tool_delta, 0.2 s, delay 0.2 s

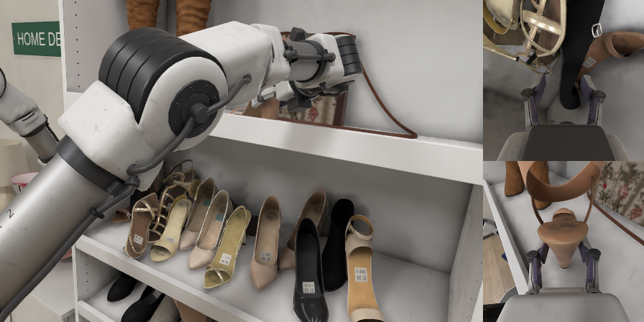R 64 41 727, -38 35 86, 92 0 40, 52. L -323 358 998, 47 36 81, -83 50 25, 63. Camera 1630, 2 24 97, 100 -7 0

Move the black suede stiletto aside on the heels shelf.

R496500501500500500524 L500500500
